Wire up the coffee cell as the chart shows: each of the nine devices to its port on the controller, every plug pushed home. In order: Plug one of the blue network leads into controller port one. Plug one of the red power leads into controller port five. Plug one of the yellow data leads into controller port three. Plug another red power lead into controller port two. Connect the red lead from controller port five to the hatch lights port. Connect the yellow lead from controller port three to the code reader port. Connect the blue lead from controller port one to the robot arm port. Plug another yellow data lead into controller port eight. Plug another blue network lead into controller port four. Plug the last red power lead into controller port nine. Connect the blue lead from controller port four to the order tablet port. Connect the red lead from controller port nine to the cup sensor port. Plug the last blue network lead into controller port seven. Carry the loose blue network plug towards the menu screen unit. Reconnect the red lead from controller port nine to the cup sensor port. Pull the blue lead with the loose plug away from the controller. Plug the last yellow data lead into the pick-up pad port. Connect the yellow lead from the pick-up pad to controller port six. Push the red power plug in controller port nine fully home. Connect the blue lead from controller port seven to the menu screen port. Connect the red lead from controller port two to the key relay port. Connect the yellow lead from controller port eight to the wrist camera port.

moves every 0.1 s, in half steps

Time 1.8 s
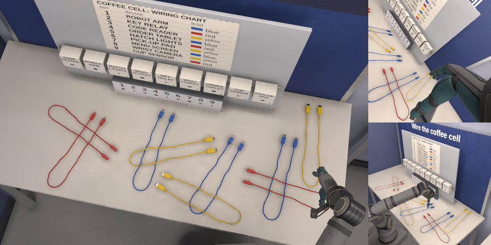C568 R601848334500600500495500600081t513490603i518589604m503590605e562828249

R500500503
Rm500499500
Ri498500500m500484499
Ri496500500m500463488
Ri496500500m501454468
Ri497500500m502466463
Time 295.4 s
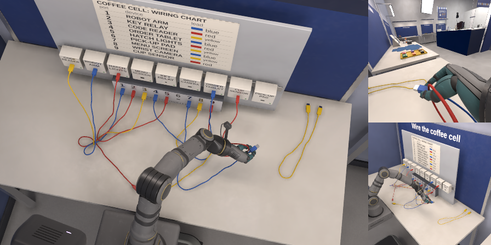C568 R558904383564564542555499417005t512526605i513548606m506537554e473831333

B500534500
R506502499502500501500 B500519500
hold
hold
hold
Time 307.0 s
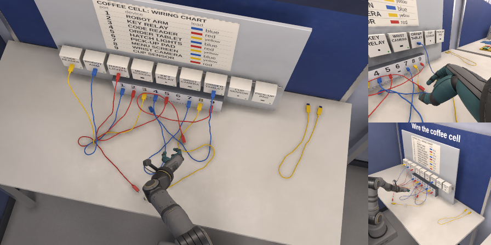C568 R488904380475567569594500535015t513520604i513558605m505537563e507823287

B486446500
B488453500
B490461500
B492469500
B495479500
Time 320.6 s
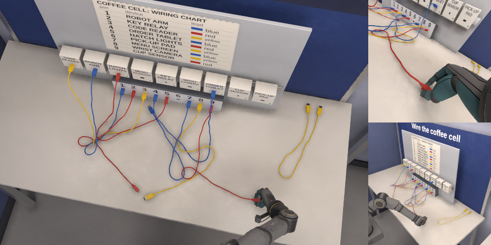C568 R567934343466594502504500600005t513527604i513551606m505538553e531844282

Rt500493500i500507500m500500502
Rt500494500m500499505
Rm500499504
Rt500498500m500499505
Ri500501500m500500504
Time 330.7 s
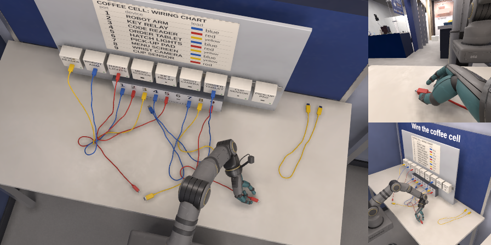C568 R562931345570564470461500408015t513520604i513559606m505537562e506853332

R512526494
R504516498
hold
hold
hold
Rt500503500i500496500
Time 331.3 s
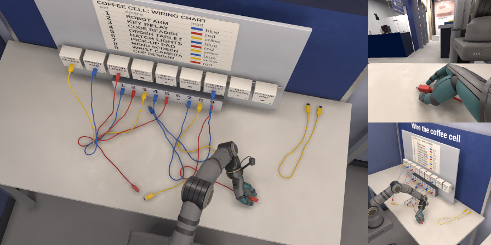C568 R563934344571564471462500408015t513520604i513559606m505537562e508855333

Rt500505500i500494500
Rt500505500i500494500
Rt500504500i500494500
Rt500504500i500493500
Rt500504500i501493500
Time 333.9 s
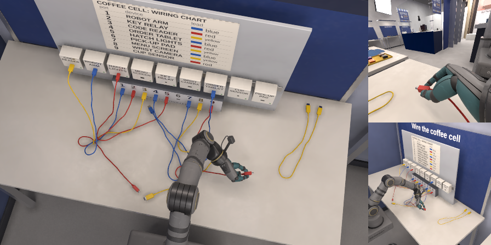C568 R555913364576564510513500401002t513528604i514547606m505537553e497840325

R486468557500452500500
R487470556500452500500
R487468556501452498500
R487470556501452498500
R487470556500452500500
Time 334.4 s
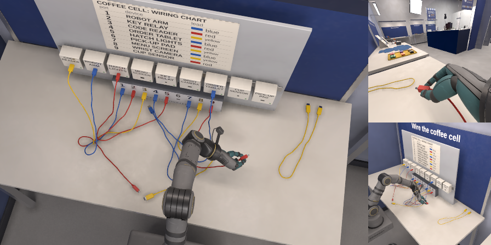C568 R552907377568564536546500411002t513528604i514547606m505537553e494835320

R489470557500452500500
R489468557502452501500
R490468555500452500500t503512496m500501499
R490468555500452500500
R491470558500452500500
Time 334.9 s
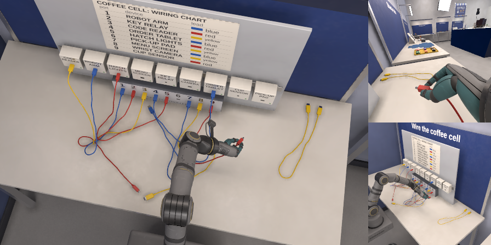C568 R548900390551564557574500433002t514528604i514547606m505538553e493831315

R491470558500452500500
R492468560502452501500
R492468562502452501500
R495468569502452501500
R498468582500454500500
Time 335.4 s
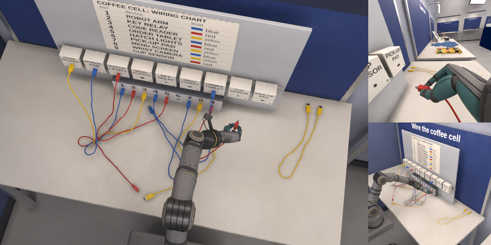C568 R545894404528564571593501463002t514528604i514547606m505538552e494829311

R505472585500464500500
R509478583500476500500
R513486568
R509492550
R508496529
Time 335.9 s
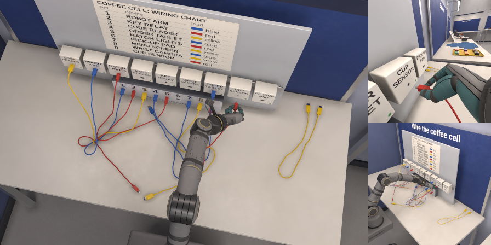C568 R546890420516565574598500479002t514528604i514547606m505538552e498833317

R505496514
hold
hold
hold
R502502501507502498500
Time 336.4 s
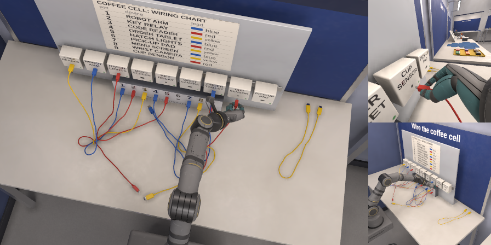C568 R547889422516564575598500479002t514528604i514547606m505538552e498834318

R503504502512502497500
R503506502512502497500
R503504502511502499500t500512496i502487495
hold
hold
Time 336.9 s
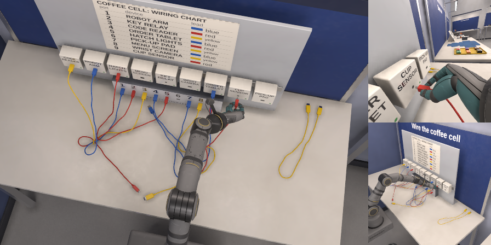C568 R547890423518558579598500478002t514528604i514547606m505538552e497835319

hold
R503500500
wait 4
R502500501500502500500
hold
R502500507
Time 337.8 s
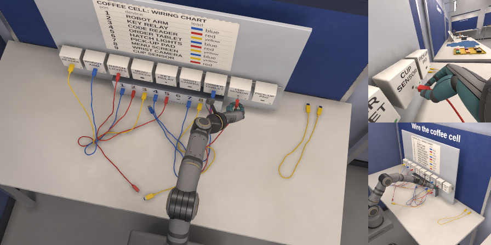C568 R547890423518558579597500477002t514528604i514547606m505538552e497835319

R503500510
R504500511
R504500511
R503498512500502500500
R501500511500504500500
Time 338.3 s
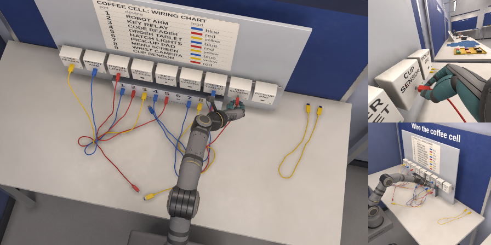C568 R548890425519558579597500476002t513528604i514547606m505538552e497836321

R501500508
R501498508
R501498506
hold
hold
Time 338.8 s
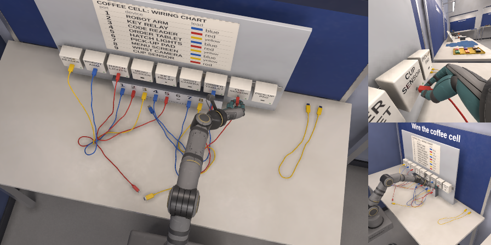C568 R548890425520558579597500475002t512528604i514547606m505538552e497837322

R494500505500510500500
R490502507500518500500t504519493i503481491m500500501
R489502511500516500500t505527488i505473485
R495502514t505528487i505472484
R498502516
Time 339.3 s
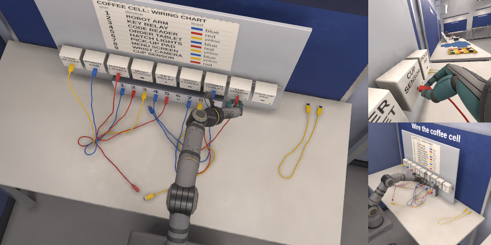C568 R547890426527558577594500467001t512529604i514547606m505538553e497840325

R499502517
R501500518t506527487m500500499
R501502521
hold
R501504518
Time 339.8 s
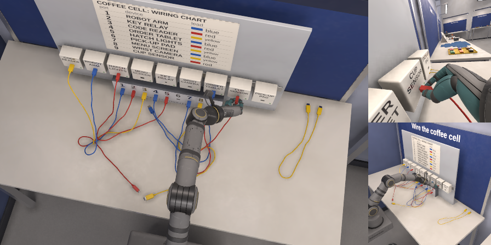C568 R547890427527558577594500466000t511530604i513547606m506538552e497841326

hold
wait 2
R498502509t507522490i505475487
R498502506t503510497i502489496
R498502503t500499500i500501500
R497502500
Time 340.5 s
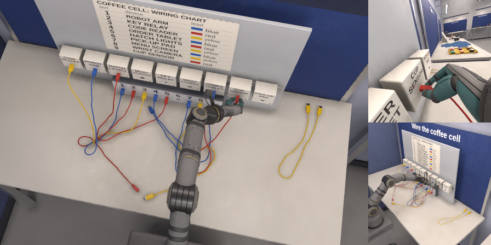C568 R547890428527558577594500467002t511530604i513550606m506538552e497841326

R498500493t500498500i500500499
R498500483t500497500i500500499
R497498475t500495500i499503499m500500501
R498496473t501491500i499509499m500500502
R499496479t502494501m500499506
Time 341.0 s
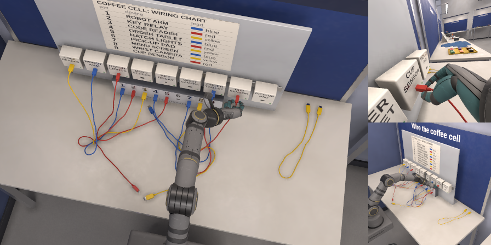C568 R547890425526558577594500467010t511524604i513555605m506538553e496838323

R501496486t502496501i500505500m500499504
Rm500499506
Ri500499500m500500505
Ri500499500
hold
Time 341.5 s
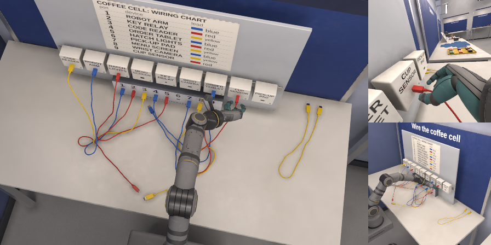C568 R547889423527558577594500467016t512520605i513559605m506537562e496837322

hold
R493484477
R485470451
R475462418
R474466399
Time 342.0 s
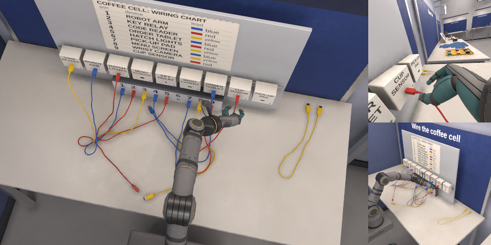C568 R544885414526558577595500467016t512520605i513559605m506537562e495831316

R476478406
R483490427
R491498455
hold
hold
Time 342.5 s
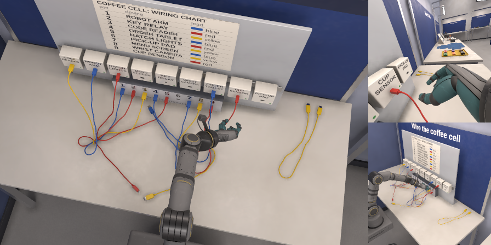C568 R541883402526558577594500467016t512520605i513559605m506537562e492824303

hold
hold
B500496500
B500485500
B500469500
B501455501
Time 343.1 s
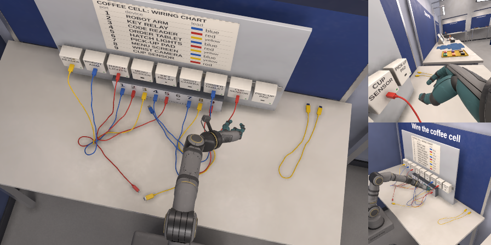C568 R547883401527558577594500467016t512520605i513559605m506537562e499824302

B501448501
R502500501 B501447501
B500451501
B500461501
B500476500
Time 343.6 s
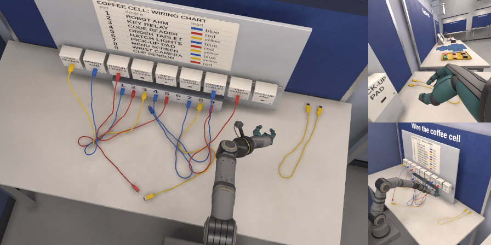C568 R573883395526558577595501467016t512520605i513559605m506537562e524824297

hold
hold
hold
hold
hold
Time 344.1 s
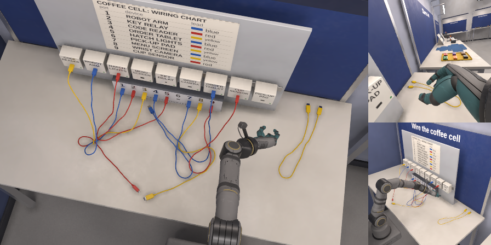C568 R574883395526558577595500467016t512520605i513559605m506537562e526824296

hold
R473508499497494500500
R441516498496488502500
R408524495493480502500
R388528495493476502500
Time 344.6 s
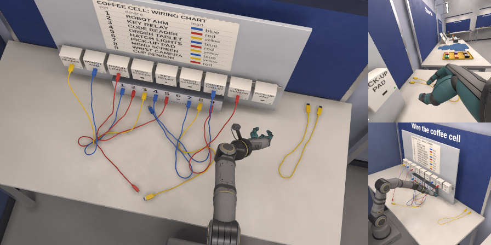C568 R566885395521560577596500473016t512520605i513559605m506537562e524824295

R378532495492474501500
R374534497492474501500
R374534497490474503500
R374534494490474503500
R374534494492474501500
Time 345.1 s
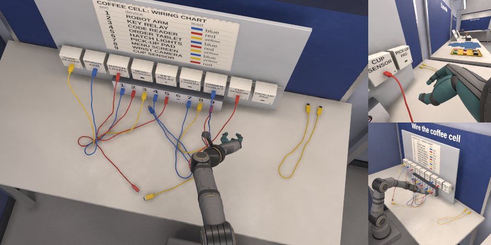C568 R539892393506565576600500492016t512520605i513559605m506537562e521823293

R372534495490472500500
R374534497490472500500
R374534497490472500500
R372534495490474500500
R374534497490474500500
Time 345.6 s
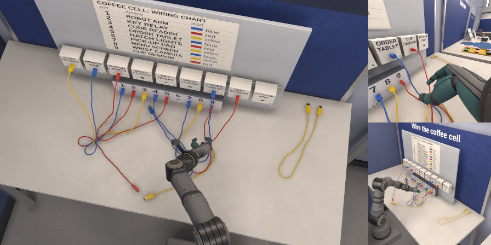C568 R511900392492570571599500512016t512520605i513559605m506537562e516824296

R375538502493474500500
R380542511493472500500
R390554531497472500500
R408562551499474502500
R432566569503478502500
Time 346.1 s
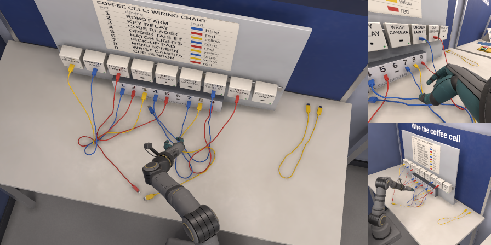C568 R485910396479573565595500530016t512520605i513559605m506537562e509831306

R456564574504484501500
R476550565506488502500
R488536549
R495518529503494502500
hold
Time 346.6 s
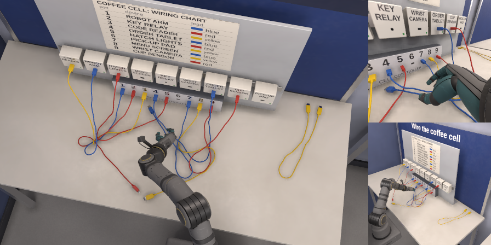C568 R478921408473571565592500538016t513520605i513559605m506537562e505841316

hold
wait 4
R503498500
hold
hold
R518506486500490500500t500506500i500496500
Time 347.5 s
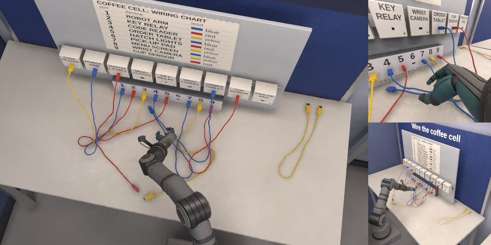C568 R478921408472571565592500539016t513520605i513559605m506537562e505841316

R534516473500480500500
R547524458500470500500t500505500i500496500
R552530452500466500500t500501500i500499500
R546526457500470500500t501508498i501492498m500500499
R537522465499476502500t500501500i500498500m500500501
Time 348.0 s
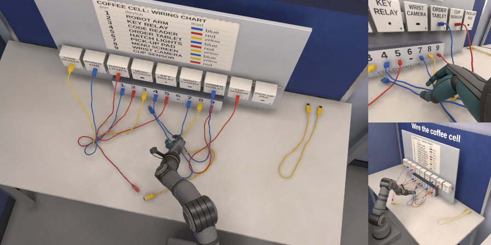C568 R486925401461571559583499556006t513527604i513553605m506537562e510836312

R520512480t501506498i501495499m499500500
R510506490t501515494i502487495m500500498
Rt500497501i500501501m500500501
Rt499493502m500500501
hold
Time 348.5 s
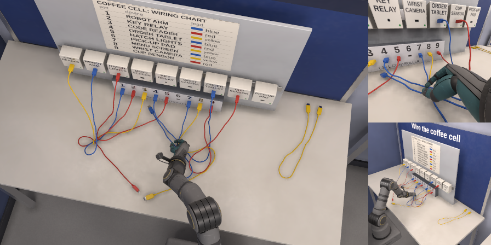C568 R488927398457571556579500561001t513530604i514550605m505537562e512834312

hold
R489504514500498500500
R479512527500496500500
R472522534
R474526533500496500500
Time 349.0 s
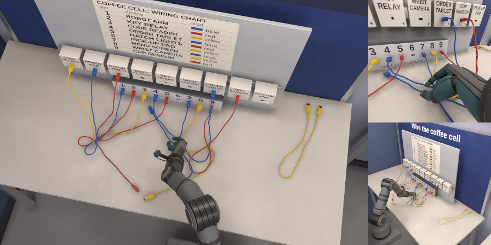C568 R485929402456571555578500562005t513527604i513552606m505537562e511837314

R480526525
R489520514
R495512506
hold
hold
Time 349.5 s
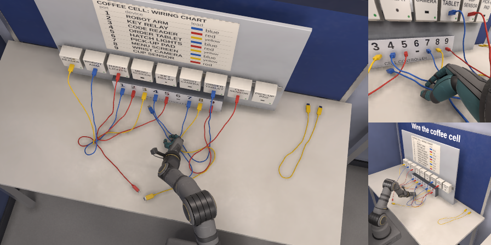C568 R482933405456571555578500563005t513527604i513552606m505537562e510841318

hold
Rt500502500i500497500
Rt500504500i500495500
Ri500494500
Rt500504500i501494499
Rt500504500i501494499
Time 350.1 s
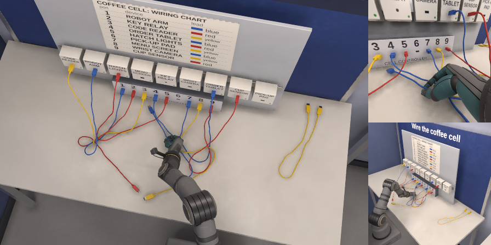C568 R482933405455571555578500563000t513531604i514545605m505537562e510841318

Rt500504500i501495499
Rt500504500
Rt500505500i501495499
Rt500506500
Rt500507499i501494498
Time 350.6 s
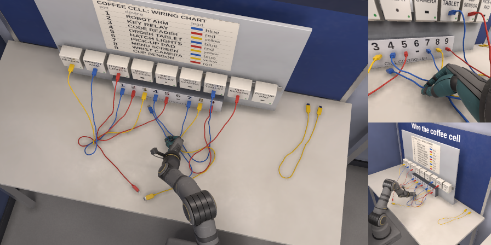C568 R483933405455571555578500563000t513533606i514545606m505537562e510841318

Ri500495499
Rt500509497i501490497m500500499
Rt501513495i502486495m500500497
Rt501514494i503485494
Rm500500497
Rm500500497
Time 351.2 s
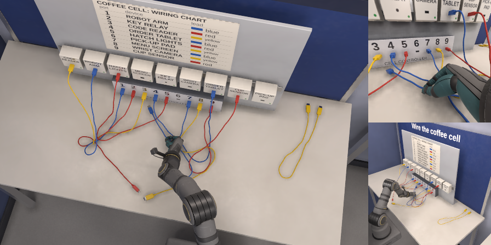C568 R483933405455571555578500563000t513535605i514543606m505537559e510841318

hold
Rm500500497
hold
Rm500500498
Rm500500498
Rt501512496i502489496
Rt500504498i501497498m500500503
Rt499495500i499506500m500499506
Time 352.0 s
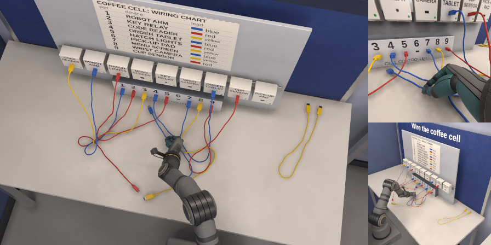C568 R483933405455571555578500563000t513534605i514544606m505537556e510841318

Rt500491500i499509500m500500508
Rt500491500i499508500m500500502
Rm500500502
Rt500498500i500502500
hold
Rm500500501
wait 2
R499504504
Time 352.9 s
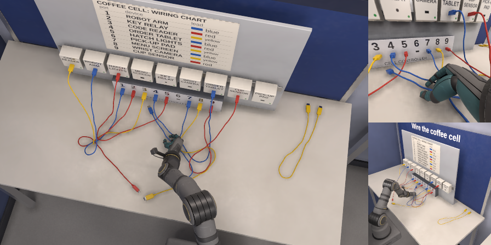C568 R483933405455571555578500563007t513525605i513553605m505536562e510841318

R497508508
R495510509
R495506509500502500500
hold
R499502502
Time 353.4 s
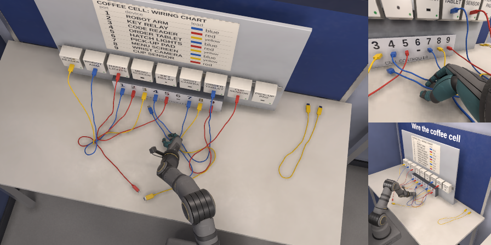C568 R481934406456571555578500562007t513526605i513553605m505536563e509843319

Rt499501500
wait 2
Rt499503500i500497500
Rt499506500i500495500
Ri500495500
Rt499506500i501494500
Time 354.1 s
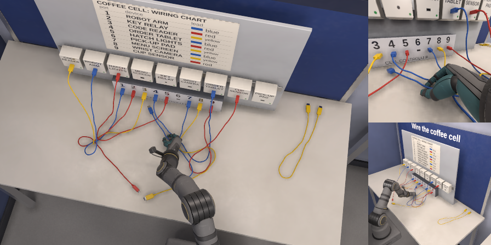C568 R481934406456571555578500562000t514530605i513549606m505536563e509843319

Rt499506500i501494500
Rt499506499i501494499
Rt498507499i500494498
Rt498507499i500494498
Ri500496499
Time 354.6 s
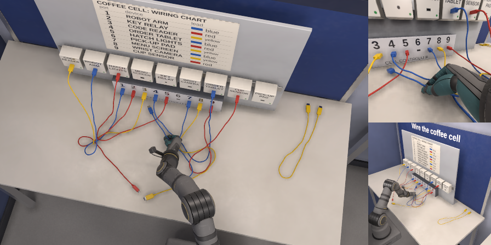C568 R481934406456571555578500562000t514535606i514544605m505536563e509843319

Ri501496499
Rt499509498
Rt499513496i501491497m500500498
Rt500517494i502487495m500500497
hold
Rm500500497
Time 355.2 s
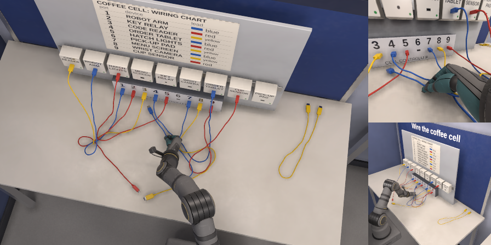C568 R481934406456571555578500562000t514537605i514544606m505537560e509843319

hold
Rm500500497
hold
Rm500500497
hold
Rm500500498
R502494501m500500498
R500474497m500500498
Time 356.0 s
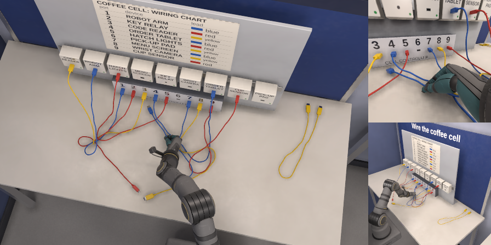C568 R481934406456571555578500562000t514537605i514544606m505537555e509843319

R493452492t500515495m500501498
R488434483502504501500t499512496i501491497
R480430474500510500500t499510497i501493498m500500501
R474436462500518500500m500499502
R467446447500524500500
